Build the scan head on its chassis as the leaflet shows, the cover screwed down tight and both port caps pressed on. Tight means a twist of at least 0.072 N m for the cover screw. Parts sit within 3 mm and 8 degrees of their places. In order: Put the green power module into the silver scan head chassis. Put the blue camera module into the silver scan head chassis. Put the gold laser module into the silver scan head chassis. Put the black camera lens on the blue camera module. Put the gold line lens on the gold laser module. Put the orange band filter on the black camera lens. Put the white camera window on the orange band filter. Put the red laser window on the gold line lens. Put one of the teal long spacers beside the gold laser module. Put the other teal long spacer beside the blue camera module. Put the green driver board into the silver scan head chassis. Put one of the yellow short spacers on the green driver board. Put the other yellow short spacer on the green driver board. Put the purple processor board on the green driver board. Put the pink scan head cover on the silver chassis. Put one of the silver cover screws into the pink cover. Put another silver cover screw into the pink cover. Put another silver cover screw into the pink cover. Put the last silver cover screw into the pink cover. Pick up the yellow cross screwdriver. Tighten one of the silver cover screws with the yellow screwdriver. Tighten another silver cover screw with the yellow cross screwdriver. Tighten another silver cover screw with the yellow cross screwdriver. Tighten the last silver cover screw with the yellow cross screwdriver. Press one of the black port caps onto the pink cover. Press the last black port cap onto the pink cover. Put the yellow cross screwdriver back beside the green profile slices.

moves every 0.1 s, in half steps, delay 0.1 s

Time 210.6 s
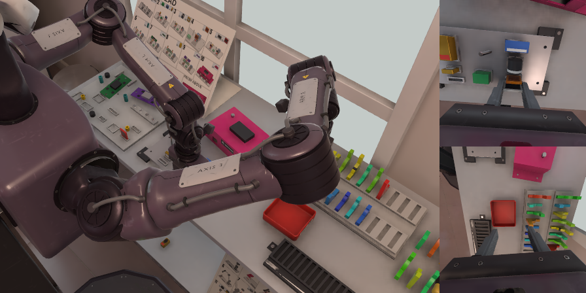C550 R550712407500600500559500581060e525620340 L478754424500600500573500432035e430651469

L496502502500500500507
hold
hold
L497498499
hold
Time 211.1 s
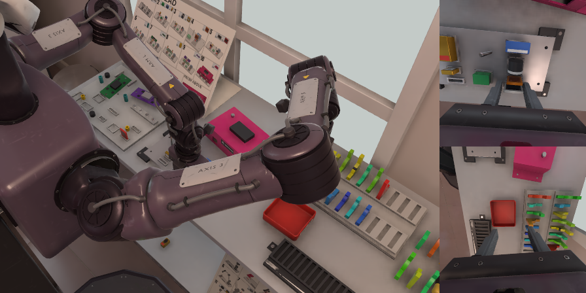C550 R550713407500600500559500581060e525620340 L478755425500600500573500432042e430651469

hold
hold
hold
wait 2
L497480499
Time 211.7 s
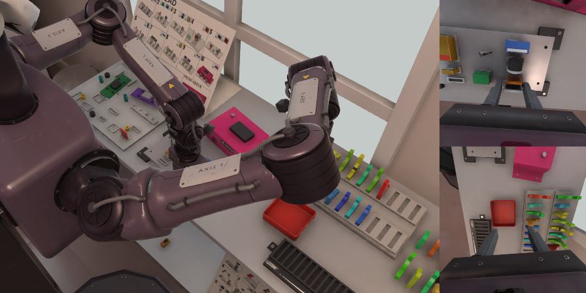C550 R550712407500600500559500581060e525620340 L478755425500600500573500432042e430651469

L497460499
L495452503
L486456508e489466508
L465472528e470474525
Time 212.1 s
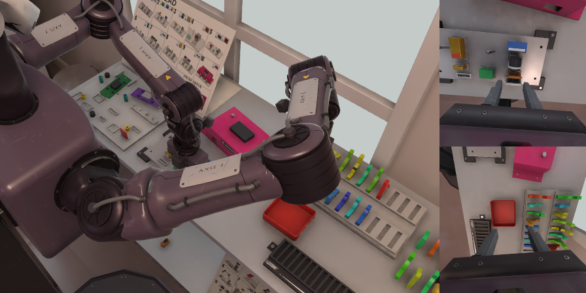C550 R550713407500600500559500581060e525620340 L478747425500600500573500432042e429647470

L440492548
L415500570
L398502584
L392502587
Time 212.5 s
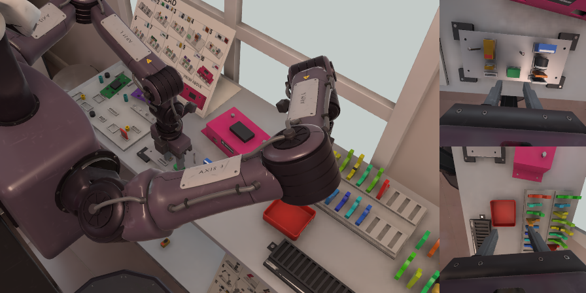C550 R550713407500600500559500581060e525620340 L464744437500600500573500432042e417643479

L393502584e383486544
L393504584501502502500e377486534
L396506585e370494524
L402508580e371514512
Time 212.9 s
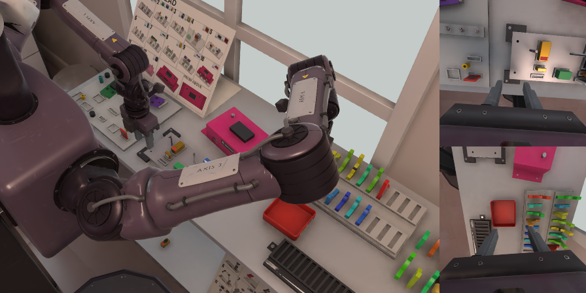C550 R550712407500600500559500581060e525620340 L440745456500600500573500431042e390640490

L412506569e378522502
L439504546
L468502524
L489500508
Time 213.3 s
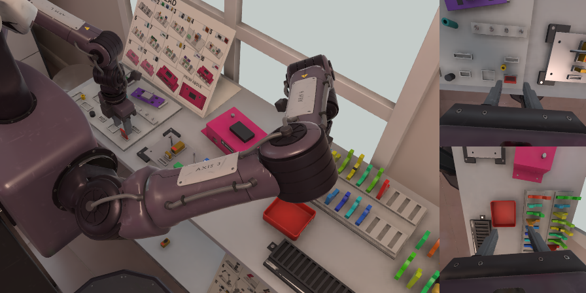C550 R550712408500600500559500581060e525620340 L425747470500600500572500431042e364643491

hold
hold
hold
hold
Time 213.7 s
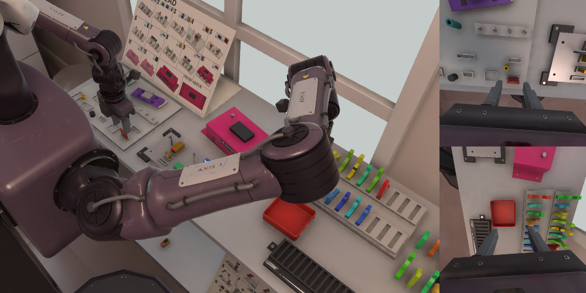C550 R550713407500600500559500581060e525620340 L424747470500600500573500431042e362643491

hold
hold
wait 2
L501506497
L503514496
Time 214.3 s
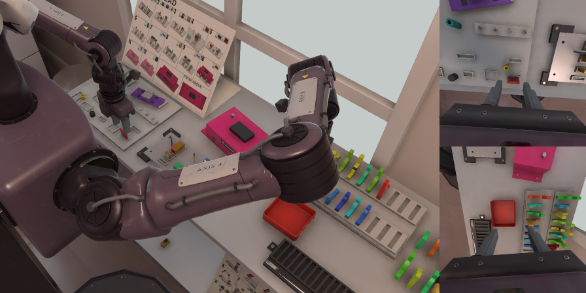C550 R550712407500600500559500581060e525620340 L424747470500600500573500431042e362643491

L501526497499498498500e508522502
L499536498e504532503
L497532499e506528503
L497518499
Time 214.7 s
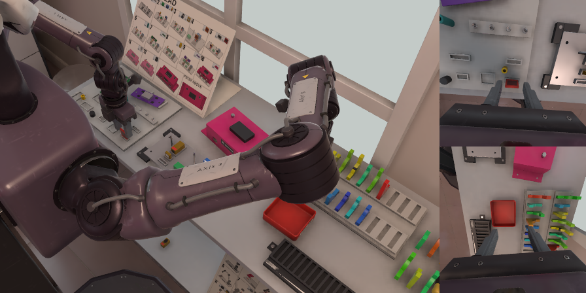C550 R550712407500600500559500581060e525620340 L425753470500600500573500432042e363647491

L497508499502500499500
hold
hold
L499498498500500500460
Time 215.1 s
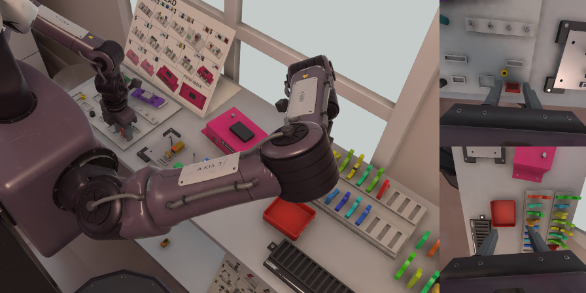C550 R550712407500600500559500581060e525620340 L425755470500600500573500432042e364649492

L499498498500500500460
L499498498500500500460
hold
L499498498500500500468
hold
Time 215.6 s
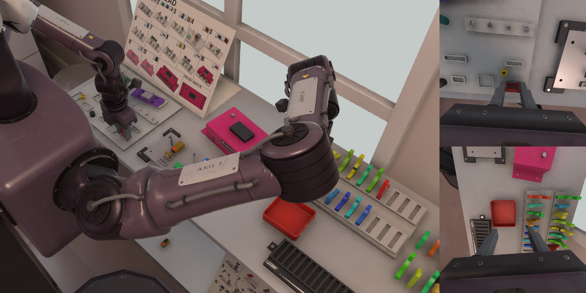C550 R550712407500600500559500581060e525620340 L425755470500600500573500432027e364649492

hold
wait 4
L497478499
L499460498
L509460491
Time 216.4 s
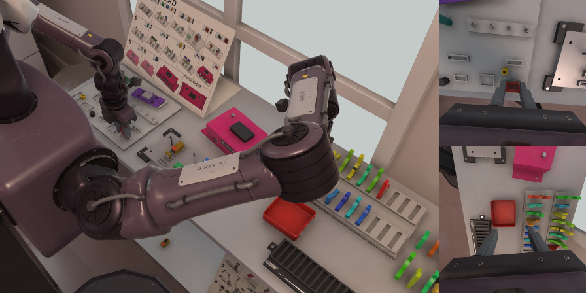C550 R550712407500600500559500581060e525620340 L425752470500600500573500432027e363648491

L521470480
L547480461
L570486444
L586490431e625494497
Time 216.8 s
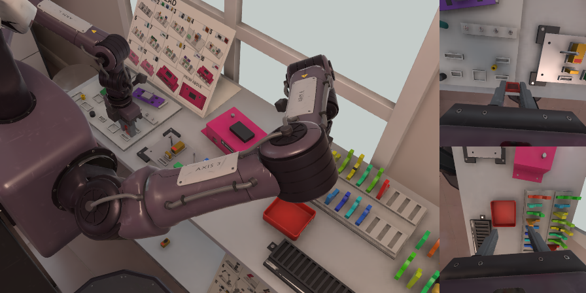C550 R550712407500600500559500581060e525620340 L432746464500600500573500432027e369646492

L592496426502500499500
L585514430
L570532440
L545526462
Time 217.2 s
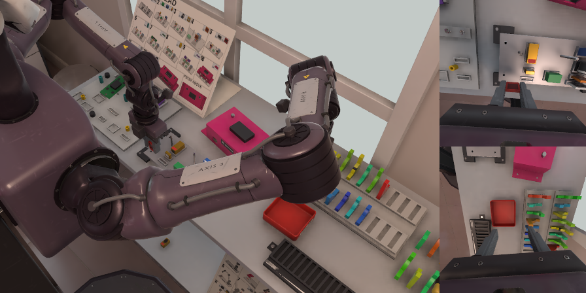C550 R551713407500600500559500581060e525620340 L452748449500600501573501432027e396647490

L520514482
L503504494
hold
hold
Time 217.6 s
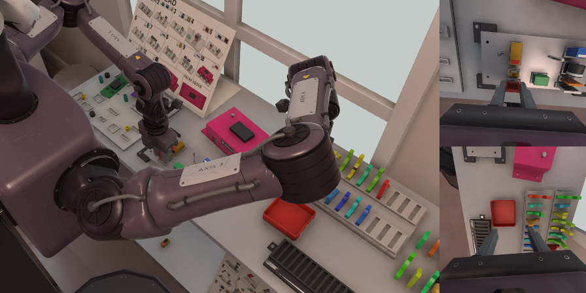C550 R550712407500600500559500581060e525620340 L456751445500600501573500432027e404651486

hold
L500500500
L501502502
L500504500
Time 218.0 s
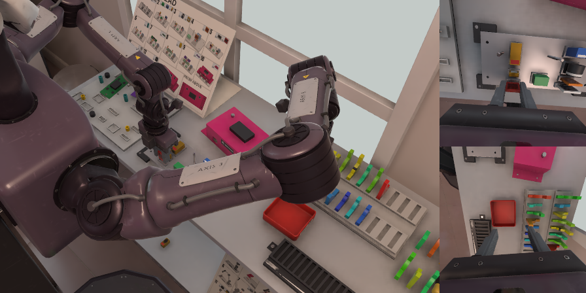C550 R550713407500600500559500581060e525620340 L457751445501600501573500432027e404651486

L497506499
L497508499
L497508499
L498508501
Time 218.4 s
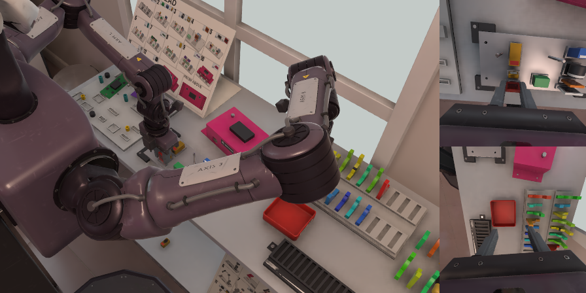C550 R550712407500600500559500581060e525620340 L457753445500600501573500432027e405651486

L498512501
L498508501500500500500
hold
hold
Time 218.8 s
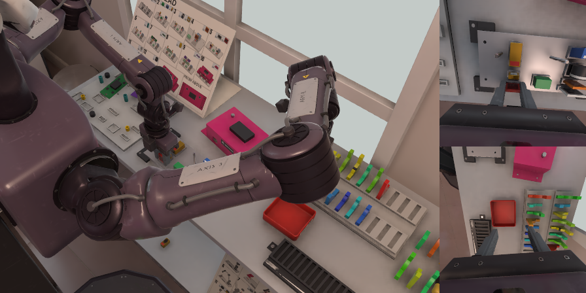C550 R550713407500600500559500581060e525620340 L457754445500600501573500432027e405652486

L498500501500500500510
L498500501500500500507
hold
hold
hold
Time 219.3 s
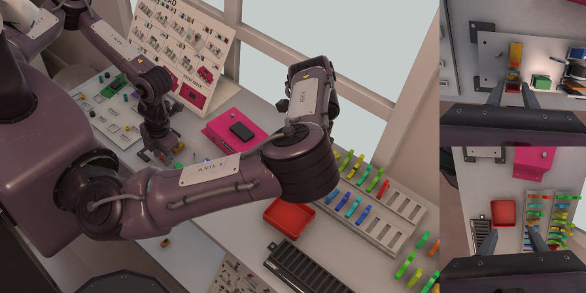C550 R550713407500600500559500581060e525620340 L457754445500600501573500432037e405652486

hold
hold
hold
hold
L497486499
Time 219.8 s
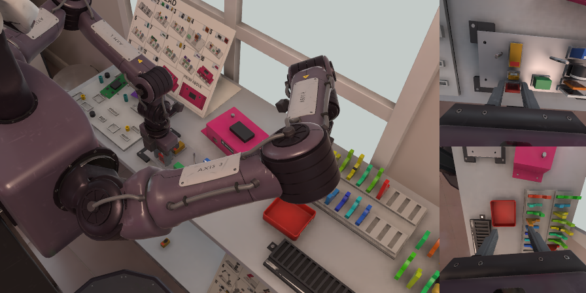C550 R550712407500600500559500581060e525620340 L457754445500600501573500432034e405652486

L497470499
L496448500
L494436506500498500500
L485450524500494500500
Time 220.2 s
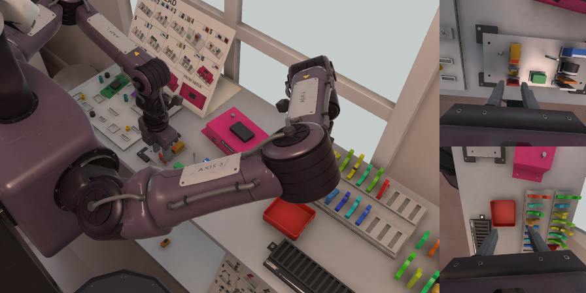C550 R550713407500600500559500581060e525620340 L457746445500600501573500432034e404649487

L470472546500490500493e455480513
L455490576500486500500e426484519
L442498599500480500500e407492520
L436500609500478500500e398498516
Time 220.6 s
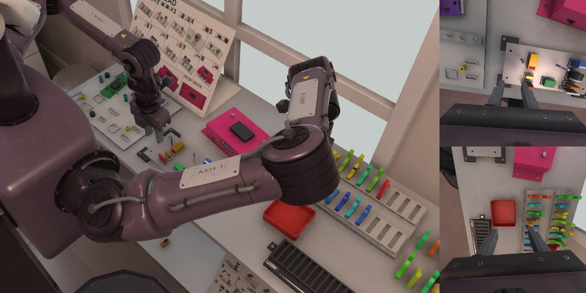C550 R550713407500600500559500581060e525620340 L450741458500600501579500439034e393644490

L436500609500478500500e406502507
L435502607500476500500e416502500
L436500609502476499500
L436506609502478499500
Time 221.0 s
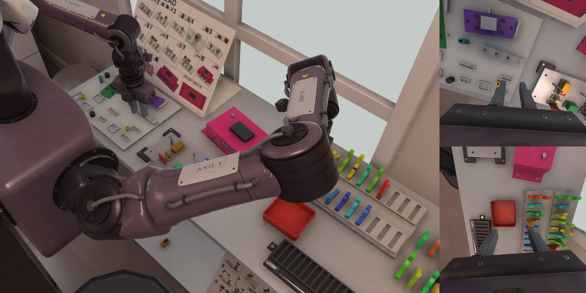C550 R550712407500600500559500581060e525620340 L436741483500600500589500454027e370644492

L437514606500478500500
L442530599501478502500
L452540585501482502500
L468528555502488499500
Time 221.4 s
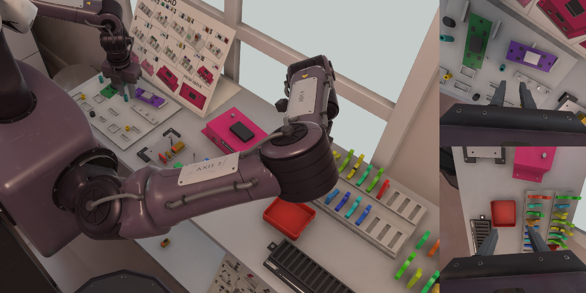C550 R550712407500600500559500581060e525620340 L423746505500600500595500469027e357646490

L483508527502494499500
hold
hold
hold
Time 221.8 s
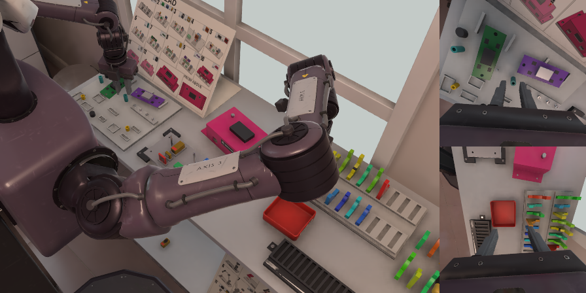C550 R550712407500600500559500581060e525620340 L420749511500600501596500473027e356648490

L499500498
hold
L499504498
L500510496498500501500
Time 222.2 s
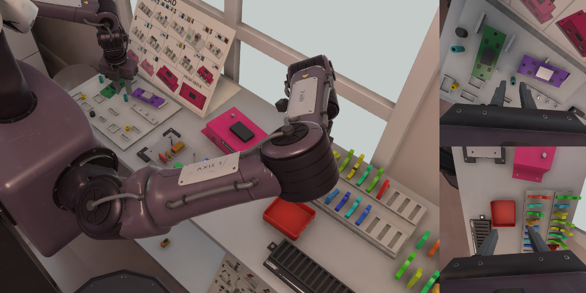C550 R550712408500600500559500581060e525620340 L420749511500600501596500473027e356648490

L500522496
L501532497e519506506
L499526498e516502505
L499514498
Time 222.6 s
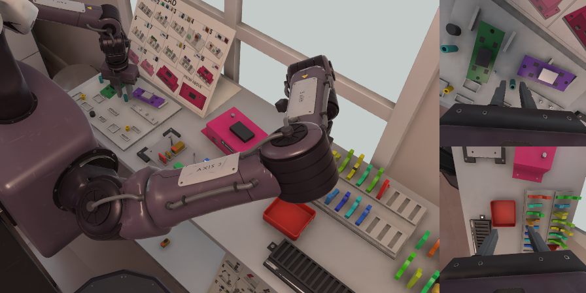C550 R550713407500600500559500581060e525620340 L420755511500600500596500473027e358649490

hold
hold
L499498498
L500498500500500500473
hold
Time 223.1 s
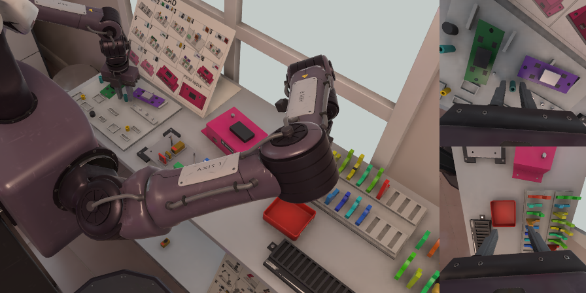C550 R550712407500600500559500581060e525620340 L420756511500600500596500473027e359649491

L499498498
hold
hold
hold
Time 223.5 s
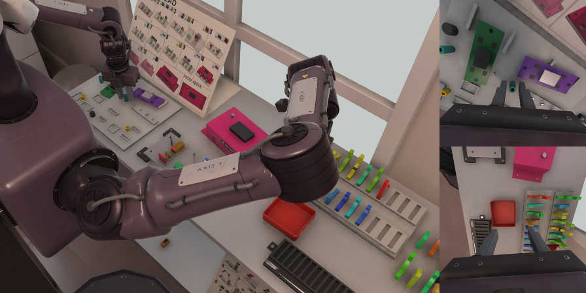C550 R550712407500600500559500581060e525620340 L420756511500600500596500473017e359649491

hold
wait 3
L499480498
L498462496
L502456492500496500500
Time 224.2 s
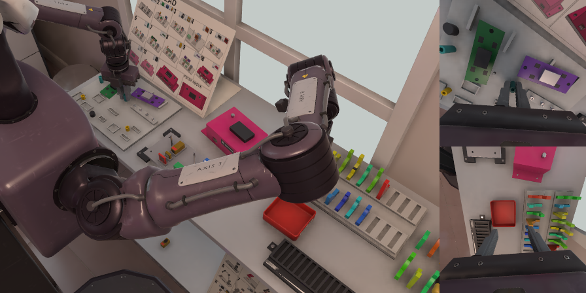C550 R550712408500600500559500581060e525620340 L420754511500600500596500473011e358649491

L509460484500490500500
L529470462500478500500
L549480440500464500500
L566482419500452500500
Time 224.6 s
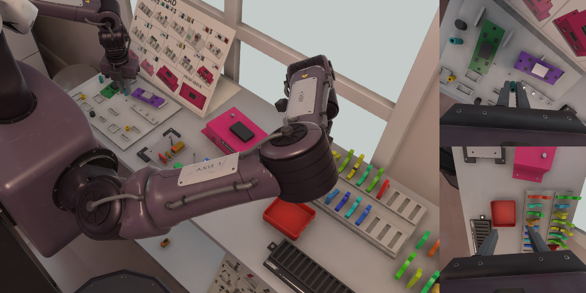C550 R550712407500600500559500581060e525620340 L423746507500600500598500482011e357647490

L575480408500444500500e565500511
L580478403500440500500e582496509
L580478403500440500500e589500505
L577488402499440498500e594494497
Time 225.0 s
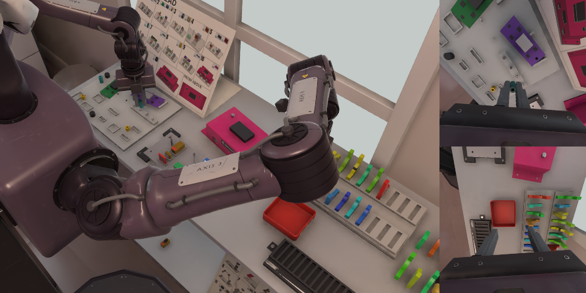C550 R550712407500600500559500581060e525620340 L439742488500600500598500522011e370646492

L578496404499440498500e604480490
L570500415500444500500e602484484
L561504427500452500500e586500483
L537504451499468498500e553510485
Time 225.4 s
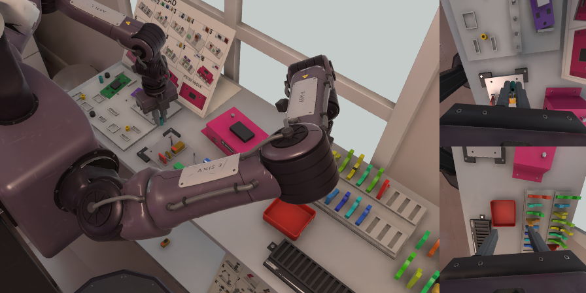C550 R550712407500600500559500581060e525620340 L456741468500600501579500561011e392643490

L518498474499484498500
L502496490
L499494498500498500500
hold
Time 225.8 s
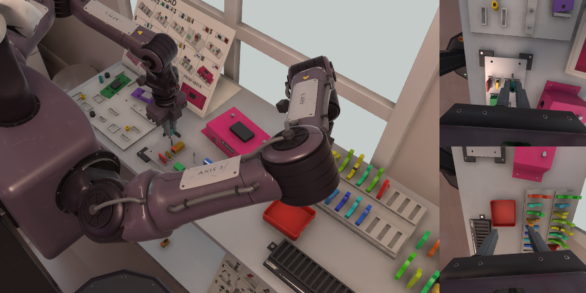C550 R550712407500600500559500581060e525620339 L462741461500600501569499573011e399645488

hold
L498502501499500498500
L496504502
L496506500499500498500
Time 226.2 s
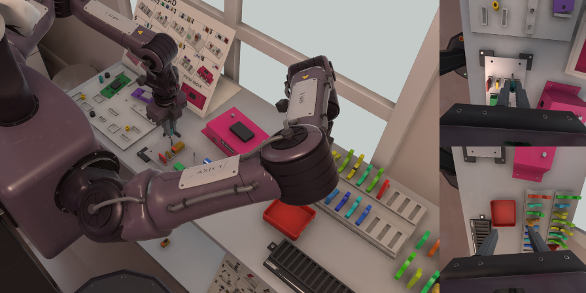C550 R550713407500600500559500581060e525620339 L462741461500600500568500573011e399645488

L496506500
L497506499
L498506501
L497506499
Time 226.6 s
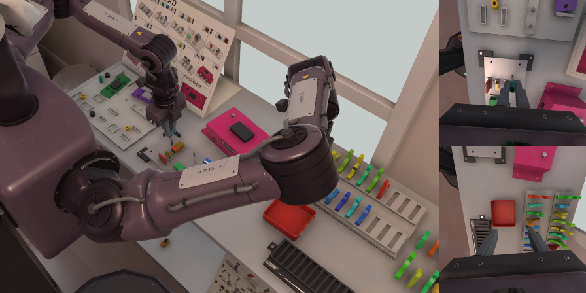C550 R550712407500600500559500581060e525620339 L462743461501600500568499573011e399646488

L497504499
L497502499
hold
hold
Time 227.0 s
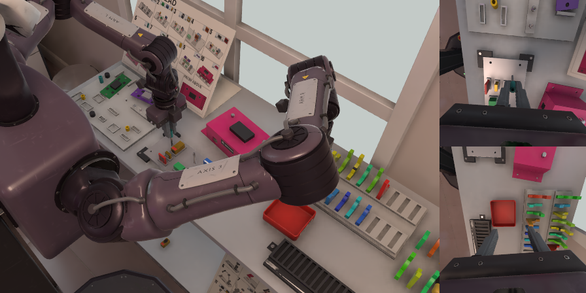C550 R550712407500600500559500581060e525620339 L462744461501600500568499573011e399646488

L497506499
L497516499
L497526499
L498530501
L498532501
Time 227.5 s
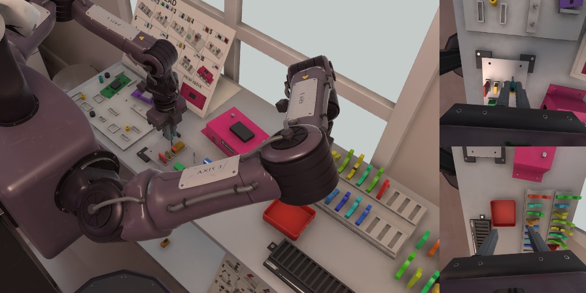C550 R550712407500600500559500581060e525620339 L462747461501600500568500573011e399648488

L497532499
L497526499
L497518499
L497510499
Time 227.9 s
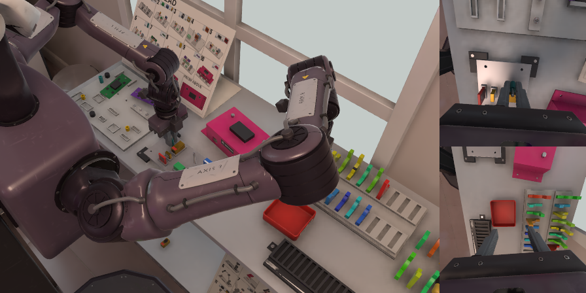C550 R550713407500600500559500581060e525620339 L462754461501600500568500573011e401652488

hold
hold
hold
L497504499500500500510
L497504499500500500508
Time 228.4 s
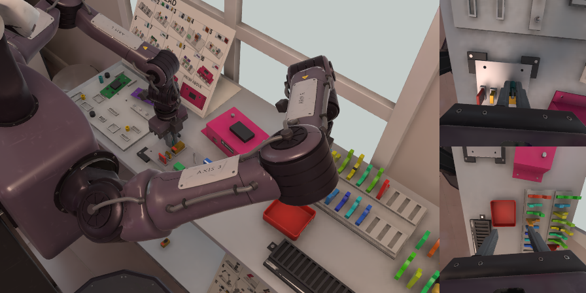C550 R550712407500600500559500581060e525620340 L462755461501600500568499573011e401653488

hold
hold
hold
hold
